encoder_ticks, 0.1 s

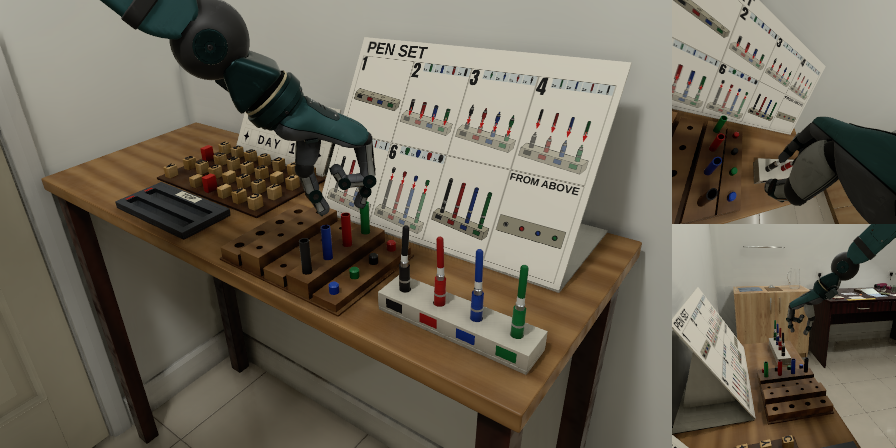R joints 17 23 113 5 0, 600 -152 952, 4 -1 -100, 96 -29 4, 17, tips 15 24 124, 15 69 126, 7 44 74. Torso joints 605. Camera 322 -692 1257, 39 78 -48, 88 -48 -7
2245,2311,3336,2100,2046,17,15,24,124,15,69,126,7,44,74,605

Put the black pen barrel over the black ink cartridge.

2207,2283,3392,2086,2046,17,15,25,125,15,69,126,7,43,74,605
